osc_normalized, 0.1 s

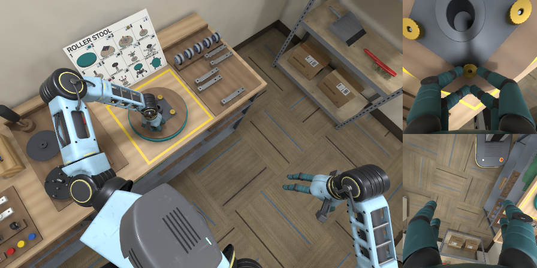R 377 -304 1188, 0 0 -100, 0 100 0, 112, tips 19 -66 131, 19 66 131, -19 66 131, -19 -66 131. L 403 321 848, 0 0 -100, 30 -95 0, 20, tips 19 18 130, 19 -18 131, -19 -6 127, -19 7 127. Base. Camera 118 -10 1861, 34 11 -93, 51 -86 9

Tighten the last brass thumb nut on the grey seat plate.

[0.000, 0.000, 0.000, 0.000, 0.000, 0.000, -1.00, 0.000, 0.000, 0.000, 0.000, 0.000, 0.000, 0.000, 0.000, 0.000, 0.000, 0.000, 0.000, 0.008, 0.027, 0.000, 0.000, 0.001, -0.357, 0.91, 0.000, 0.000, 0.000, 0.000, 0.000, 0.000, 0.000, 0.000, 0.000, 0.000, 0.000, 0.000, 0.000, 0.000, 0.000]
